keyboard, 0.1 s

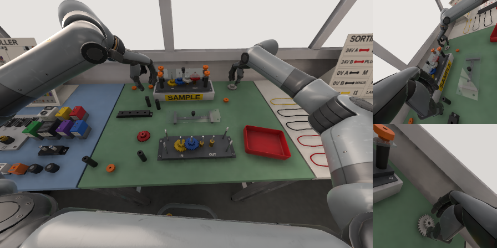R 275 402 641, 0 100 -1, -24 1 97, 33, tips 17 22 124, 26 71 125, 6 72 125, -13 40 67. L -149 272 411, 0 100 0, -61 0 -79, 32, tips 17 -23 124, 26 -71 125, 6 -72 125, -13 -40 67. Base. Camera 1252, 0 78 62, 100 0 0

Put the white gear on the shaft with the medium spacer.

R> f7 x1 L> x1
